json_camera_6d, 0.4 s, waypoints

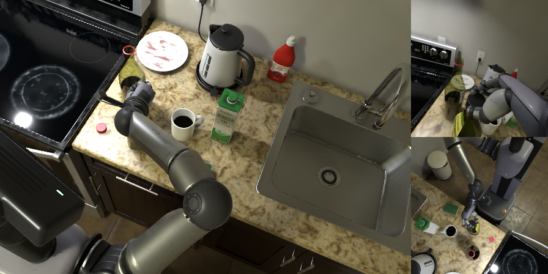R -200 -119 1055, -46 -3 89, 64 -71 30, 24, tips 11 19 103, 24 49 106, 7 63 106, -8 36 47. Camera 2091, 9 -47 -88
{"arm": {"position": [-0.200, -0.119, 1.055], "rotation": [-0.618, -0.705, -0.348, 0.638, -0.708, 0.303], "gripper": 0.024, "thumb": [0.011, 0.019, 0.103], "index": [0.024, 0.049, 0.106], "middle": [0.007, 0.063, 0.106], "ring": [-0.008, 0.036, 0.047]}}

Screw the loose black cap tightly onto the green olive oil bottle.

{"arm": {"position": [-0.199, -0.110, 1.080], "rotation": [-0.566, -0.780, -0.267, 0.720, -0.625, 0.300], "gripper": 0.009, "thumb": [0.017, 0.054, 0.088], "index": [0.015, 0.025, 0.095], "middle": [0.005, 0.040, 0.097], "ring": [-0.008, 0.035, 0.047]}}
